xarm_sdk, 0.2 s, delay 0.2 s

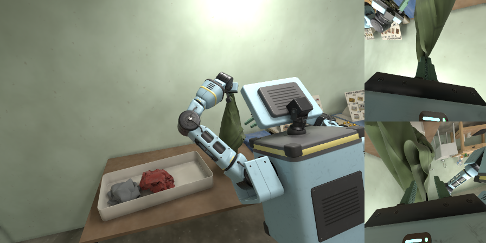R 485 -65 373, -12 94 -31, -99 -12 0, 45. L 516 66 605, 64 -55 -54, 65 76 0, 3. Base. Camera -428 635 906, 89 -23 -40, -29 -95 -9
right.set_servo_cartesian([484.5, -65.2, 372.7, 179.6, 71.7, -83.3])
right.set_gripper_position(348)
left.set_servo_cartesian([515.6, 66.2, 605.5, -179.7, 57.2, 139.5])
left.set_gripper_position(21)
base.move(0.0, 0.0, 0.0)

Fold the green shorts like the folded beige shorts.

right.set_servo_cartesian([484.4, -65.2, 372.7, 179.6, 71.7, -83.3])
left.set_servo_cartesian([515.3, 66.3, 606.2, -179.7, 57.4, 139.6])
left.set_gripper_position(4)
base.move(-0.1, 0.0, 0.0)
